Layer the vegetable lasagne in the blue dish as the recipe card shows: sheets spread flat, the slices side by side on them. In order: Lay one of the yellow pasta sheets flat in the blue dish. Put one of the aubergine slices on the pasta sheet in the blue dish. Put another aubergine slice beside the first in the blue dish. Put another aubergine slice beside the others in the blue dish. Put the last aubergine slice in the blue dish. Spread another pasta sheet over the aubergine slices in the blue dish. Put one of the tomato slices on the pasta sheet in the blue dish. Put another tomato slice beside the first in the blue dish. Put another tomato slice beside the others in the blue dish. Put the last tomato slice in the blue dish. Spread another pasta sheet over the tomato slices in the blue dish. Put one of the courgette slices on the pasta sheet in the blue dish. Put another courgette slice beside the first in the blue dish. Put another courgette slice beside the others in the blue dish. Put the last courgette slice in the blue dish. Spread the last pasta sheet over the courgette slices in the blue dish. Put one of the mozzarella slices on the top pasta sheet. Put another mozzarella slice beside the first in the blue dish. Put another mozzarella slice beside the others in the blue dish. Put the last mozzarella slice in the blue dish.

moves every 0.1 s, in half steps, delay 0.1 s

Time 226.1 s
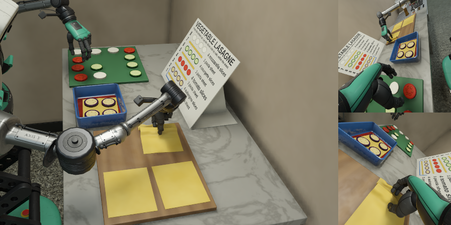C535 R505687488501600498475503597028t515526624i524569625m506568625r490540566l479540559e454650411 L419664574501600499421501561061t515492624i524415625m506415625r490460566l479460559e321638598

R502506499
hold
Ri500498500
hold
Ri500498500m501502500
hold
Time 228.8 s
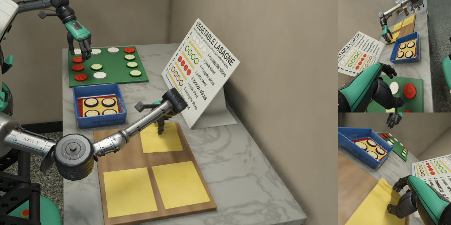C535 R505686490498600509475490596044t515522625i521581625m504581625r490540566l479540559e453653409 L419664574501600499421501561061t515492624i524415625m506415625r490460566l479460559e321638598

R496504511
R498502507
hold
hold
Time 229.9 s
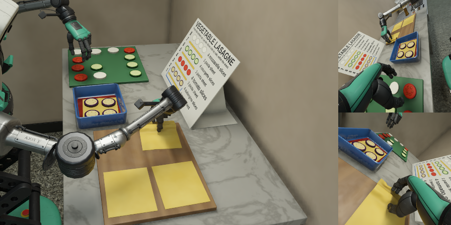C535 R504686492498600508475492597031t515525625i524571626m506571625r490540566l479540559e454652411 L419664574501600499421501561061t515492624i524415625m506415625r490460566l479460559e321638598

R498488510493502498500t503527491i499490497m499491496r500500497
R499488511493502498500t502519494i499491498m499491498r500500497l501500497
R498490510493502498500t499484504i501501501m500501502r500500502l500500501
R499492508490502498500r500500502
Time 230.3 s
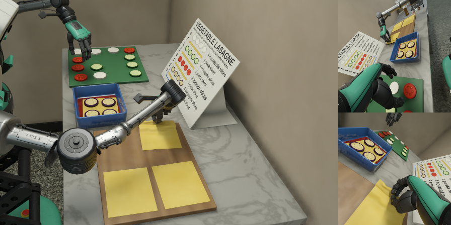C535 R504684494499600504476496597000t517549618i523564623m506564622r490540563l479540557e454651413 L419664574501600499421501561061t515492624i524415625m506415625r490460566l479460559e321638598

R500494506490500498500r500500502
R498496504492500499500r500500501l500500501
R498498504493500498500
R498500507492500497500
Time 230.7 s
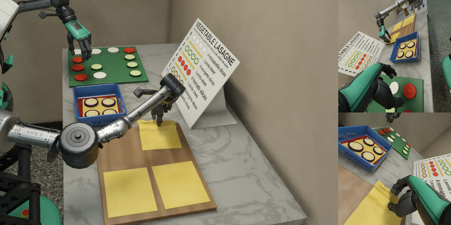C535 R504683495500600498477502597026t515527624i524568625m506568625r490540566l478539559e455649416 L419664574501600499421501561061t515492624i524415625m506415625r490460566l479460559e321638598

R498498507492500497500
R498498507492502499500
R498500504492502499500
R498500504493500498500
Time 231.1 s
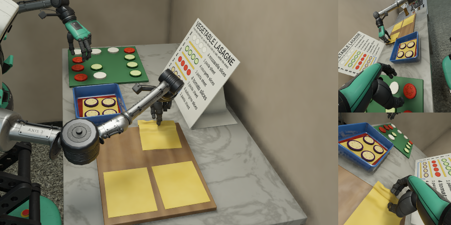C535 R504683496502600492477508597027t515526624i524568625m506568625r490540566l479539559e455647418 L419664574501600499421501561061t515492624i524415625m506415625r490460566l479460559e321638598

R497500505492500497500
R498498507492500497500
R498498507492502499500
R498498507492502499500
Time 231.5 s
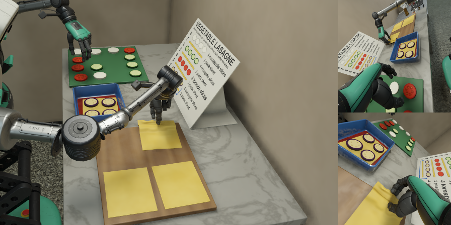C535 R504683497503599486478514596027t515526624i524568625m506568625r490540566l479539559e456646420 L419664574501600499421501561061t515492624i524415625m506415625r490460566l479460559e321638598

R497500505492500497500
R498500504492500497500
R500500506493500498500
R498498507492500499500
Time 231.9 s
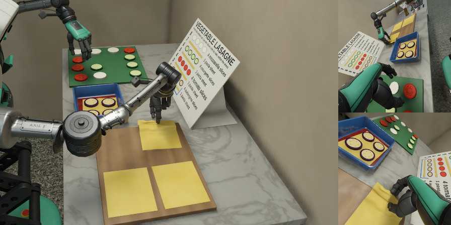C535 R503683497504598481479520596027t515526624i524568625m506568625r490540566l479539559e456645423 L419664574501600499421501561061t515492624i524415625m506415625r490460566l479460559e321638598

R498498507492500499500
R497498505492502497500
R497500505492502497500
R497500505493500498500
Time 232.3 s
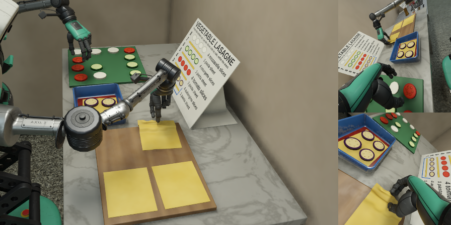C535 R503683499505597475479525594027t515526624i524568625m506568625r490540566l479539559e456643426 L419664574501600499421501561061t515492624i524415625m506415625r490460566l479460559e321638598

R498500507492500499500
R498500507490500498500
R497498505490500498500
R498498504493502498500
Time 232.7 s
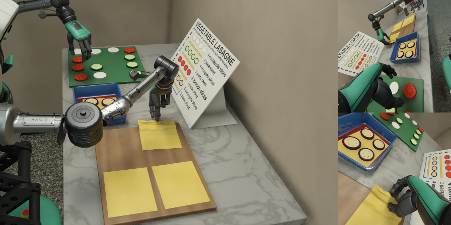C535 R503683500506595468480532593027t515526624i524568625m506568625r490540566l479539559e456642430 L419664574501600499421501561061t515492624i524415625m506415625r490460566l479460559e321638598

R498500504493502498500
R500500506493500498500
R500500506490500498500
R500500506490500498500
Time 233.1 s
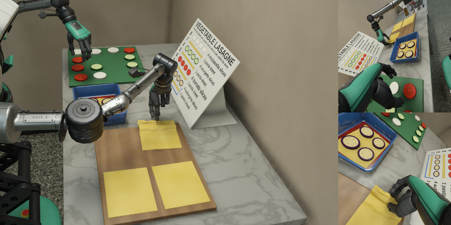C535 R503683500507593464481536591027t515526624i524568625m506568625r490540566l479539559e456641432 L419664574501600499421501561061t515492624i524415625m506415625r490460566l479460559e321638598

R497500505492500497500
R498498504493500498500
R498500504493500498500
R500502503492500499500
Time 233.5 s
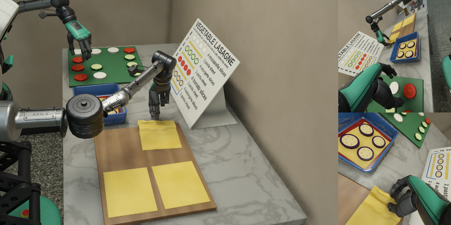C535 R502683501508591459482542589027t515526624i524568625m506568625r490540566l479539559e455640436 L419664574501600499421501561061t515492624i524415625m506415625r490460566l479460559e321638598

R500504503490500498500
R500504503490500498500
R498504501493502498500
R498504501493502498500
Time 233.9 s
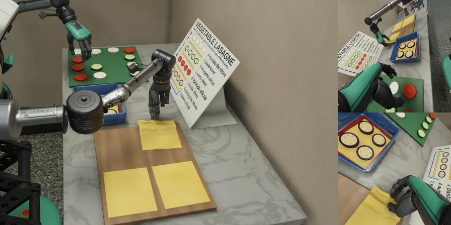C535 R503683502509588453482548586027t515526624i524568625m506568625r490540566l479539559e455639439 L419664574501600499421501561061t515492624i524415625m506415625r490460566l479460559e321638598

R498504501493500498500
R500502503492500499500
R500502503490500498500
R498502504492500497500
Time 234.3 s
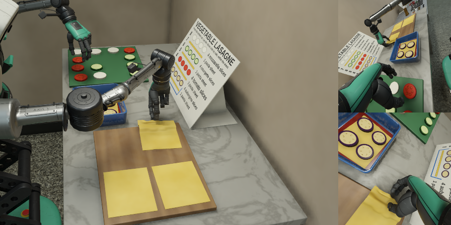C535 R502684502510585449483552584027t515526624i524568625m506568625r490540566l479539559e454639442 L419664574501600499421501561061t515492624i524415625m506415625r490460566l479460559e321638598

R498502501492500497500
R498502501492500499500
R498504501492500499500
R498504501493500498500
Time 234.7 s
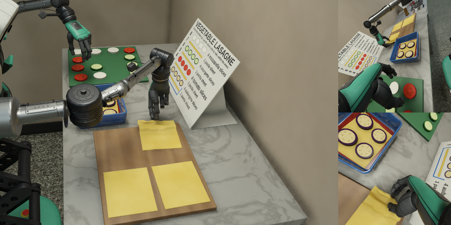C535 R502685502511582443484558580027t515526624i524568625m506568625r490540566l479539559e453638446 L419664574501600499421501561061t515492624i524415625m506415625r490460566l479460559e321638598

R498504501493500498500
R501504502492502499500
R500504503490502498500
R498504501490500498500
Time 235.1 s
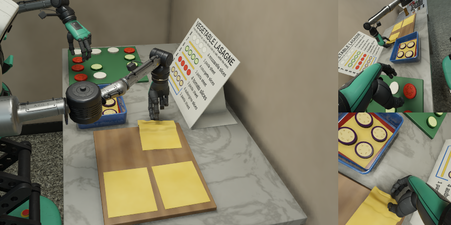C535 R502685502511579439485562577027t515526624i524568625m506568625r490540566l479539559e452638449 L419664574501600499421501561061t515492624i524415625m506415625r490460566l479460559e321638598

R498504501492500497500
R500502500493500498500
R500502500493500498500
R500504497492500499500
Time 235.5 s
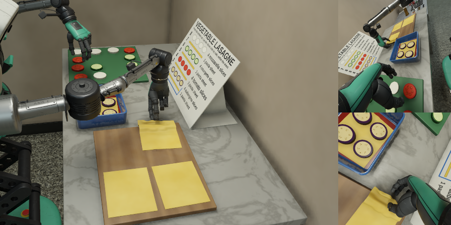C535 R502686502512574434486567573027t515526624i524568625m506568625r490540566l479539559e451638453 L419664574501600499421501561061t515492624i524415625m506415625r490460566l479460559e321638598

R500506494493500498500
R502504490496500498500
R502502485
R504502486
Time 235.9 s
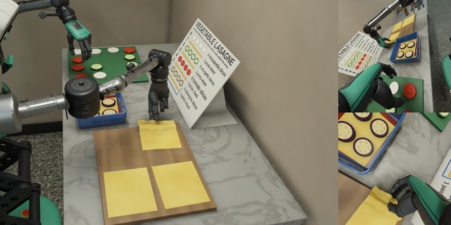C535 R502687501513571431487570570027t515526624i524568625m506568625r490540566l479539559e450638454 L419664574501600499421501561061t515492624i524415625m506415625r490460566l479460559e321638598

R502502490
hold
hold
hold
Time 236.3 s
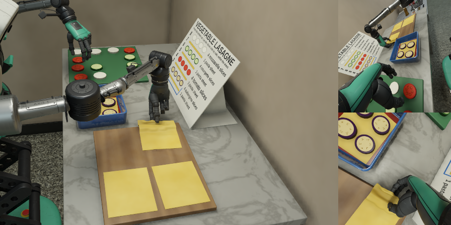C535 R503687499513571431487570570027t515526624i524568625m506568625r490540566l479539559e451638452 L419664574501600499421501561061t515492624i524415625m506415625r490460566l479460559e321638598

R502498499t500504500i500497500m500498500
Rt500506500i500495500m500495500
R500496497t500506500
Rt500505500i500495500m500495500
Rt500504500i500495500m500495500
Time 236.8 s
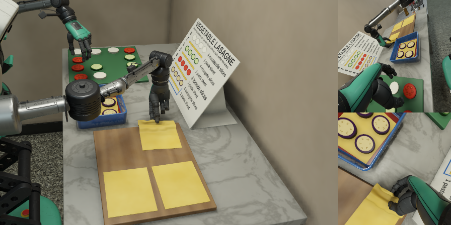C535 R503687499513571431487570570017t515532625i524564625m506563625r490540566l479539559e451638452 L419664574501600499421501561061t515492624i524415625m506415625r490460566l479460559e321638598

R502498499t500504500i500495500m500495500
Rt499505500i500495500m500495500
R499498498t499505500i500495500m500495500
R497498500t500505500i500495500m500495500
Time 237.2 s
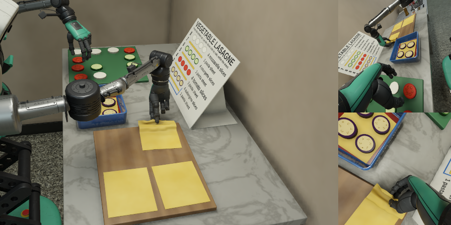C535 R503687499513571431487570570005t515537625i524557626m506557625r490540566l479539559e451638452 L419664574501600499421501561061t515492624i524415625m506415625r490460566l479460559e321638598

Rt500505500i500494500m500495500
R500496500t500506500i499494500m500495500
Rt500507500i499494499m500494500
Rt500508499i499494498m500493499
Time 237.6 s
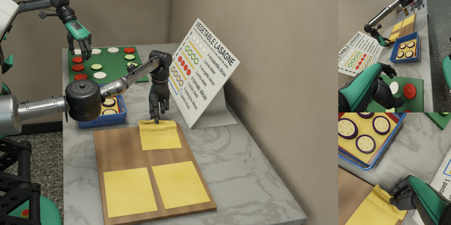C535 R503687499513571431487570570000t515539626i524553626m506553626r490540566l479539559e451638452 L419664574501600499421501561061t515492624i524415625m506415625r490460566l479460559e321638598

Rt501515495i498491497m499491496r500500499
Rt503528489i496487494m498486492r500500497l500500498
Rt504537484i494483493m498482489l501500497
Rr500500497
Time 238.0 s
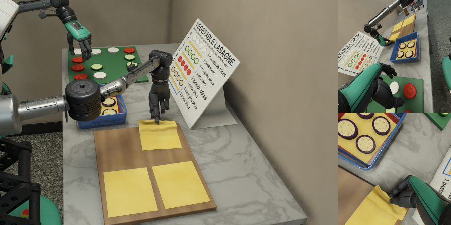C535 R503686499513571431487570570000t514540626i525549625m504551627r490540565l478539559e451638452 L419664574501600499421501561061t515492624i524415625m506415625r490460566l479460559e321638598

Rt504533485m502486492r500500497l501501498
Rr500500497l500500498
Rm499484491r500500497l500500498
Rr500500497l500500498
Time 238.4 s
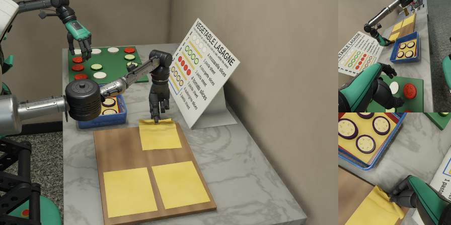C535 R503686499513571431487570570000t516544625i525549625m506550626r490540561l479540555e451638452 L419664574501600499421501561061t515492624i524415625m506415625r490460566l479460559e321638598

Rl500501498
R499496498r500501498l500501498
R499492498503500500500r500501498l500501498e502490496
R500486497507500502500e504486489
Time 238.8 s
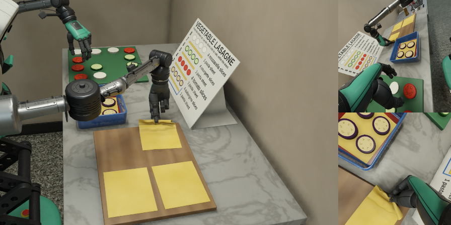C535 R503686499513571431487570570000t516543625i525549625m506550626r490540558l479541553e451638452 L419664574501600499421501561061t515492624i524415625m506415625r490460566l479460559e321638598

R500478497510500502500r500501499l500501499e507486481
R500474494513500502500
R502470493515500502500r499502499
R502468490517500504500
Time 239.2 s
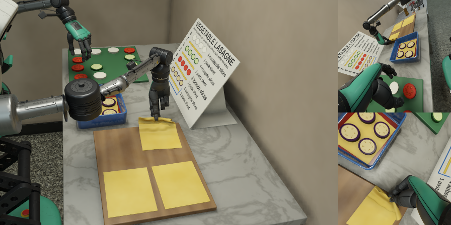C535 R503683499512575435486566574000t516543625i525549625m506550626r490541557l478542551e452636448 L419664574501600499421501561061t515492624i524415625m506415625r490460566l479460559e321638598

R502470487517500504500
R502472487517500504500
R505472488518500503500
R504474486520500504500
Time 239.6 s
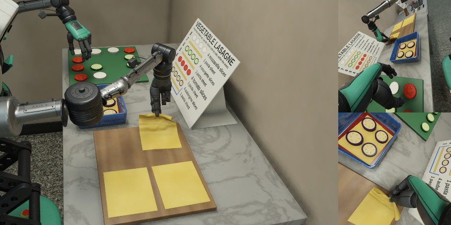C535 R504677497510583445485556581000t516543625i525549625m506550626r490543556l478542551e454634440 L419664574501600499421501561061t515492624i524415625m506415625r490460566l479460559e321638598

R502474485518500505500
R501474486517500504500
R501470489517500504500
R501472489515500502500
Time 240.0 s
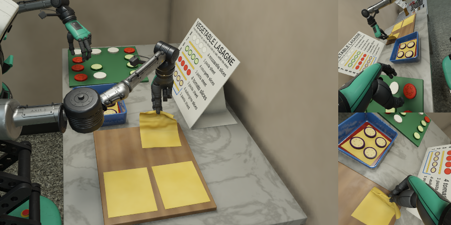C535 R504672495508589456483545588000t516543626i525549625m506550626r490543556l478542551e455634433 L419664574501600499421501561061t515492624i524415625m506415625r490460566l479460559e321638598

R502476490513500502500
R501482492510502502500
R500488494507502502500
R502494496504500502500
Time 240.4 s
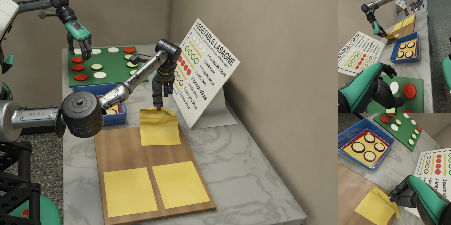C535 R504667493507593464483536592000t516543626i525549625m506550626r490543556l478542551e456634428 L419664574501600499421501561061t515492624i524415625m506415625r490460566l479460559e321638598

hold
R500498500
hold
hold
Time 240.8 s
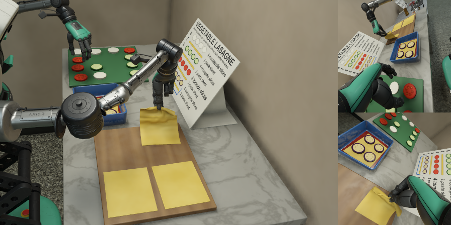C535 R505667493506594466483535592000t516543626i525549625m506550626r490543556l478542551e456634428 L419664574501600499421501561061t515492624i524415625m506415625r490460566l479460559e321638598

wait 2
R499492498
R499482496
R499466490499500498500
R499456487
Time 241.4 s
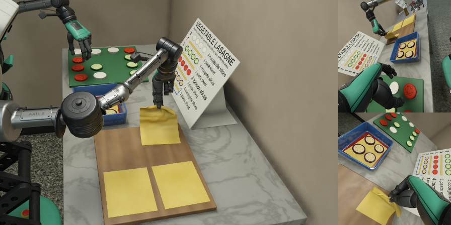C535 R505665492506594466483535592000t516543626i525549625m506550626r490543556l478542551e456633428 L419664574501600499421501561061t515492624i524415625m506415625r490460566l479460559e321638598

R497442484497500500500
R490436485496500501500e494462502
R475434487494498500500
R461442489
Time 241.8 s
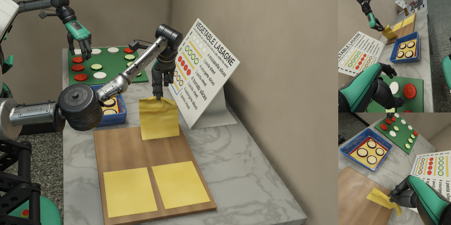C535 R503653489507593464483537591000t516543626i525549625m506550626r490543556l478542551e455628428 L419664574501600499421501561061t515492624i524415625m506415625r490460566l479460559e321638599

R448452495496498498500
R438462496496496498500
R432472498496496501500
R431478497496496501500
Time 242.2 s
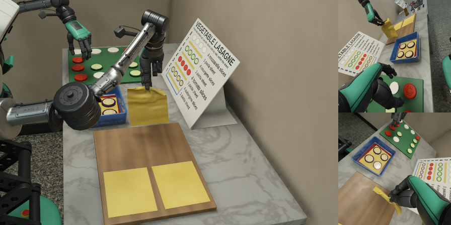C535 R493644488509592461481540590000t516543626i525549625m506550626r490543556l478542551e454624424 L419664574501600499421501561061t515492624i524415625m506415625r490460566l479460559e321638599

R431486497
R429492495497498500500e496498469
R428498494498498501500e495494467
R427500492498498501500e491484465
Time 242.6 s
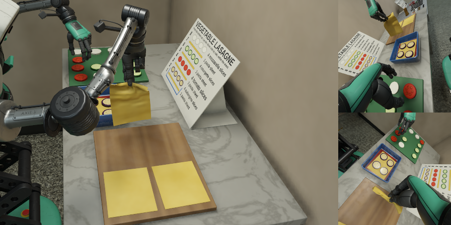C535 R479642487510591460479542589000t516543625i525549625m506550626r490543556l478542551e454624418 L419664574501600499421501561061t515492624i524415625m506415625r490460566l479460559e321638599

R428504494498498501500e492488470
R431508497e495496476
R441518499498498501500e498508483
R453514501
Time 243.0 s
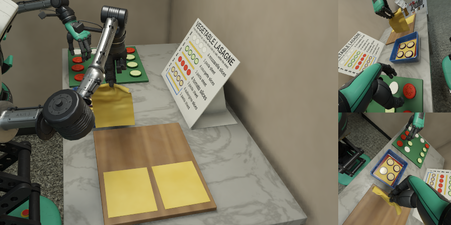C535 R464643486511590459478543588000t516543625i525549625m506550626r490543556l478542551e453622412 L419664574501600499421501561061t515492624i524415625m506415625r490460566l479460559e321638599

R466516503
R479516503
R491508502
hold
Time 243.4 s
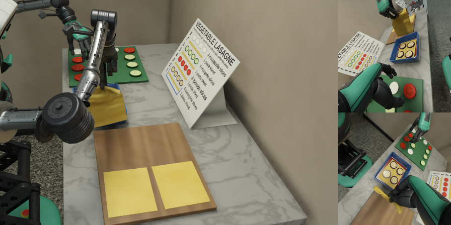C535 R458646487511590459478543588000t516543625i525549625m506550626r490543556l478542551e452623410 L419664574501600499421501561061t515492624i524415625m506415625r490460566l479460559e321637598

R500500500
hold
hold
hold
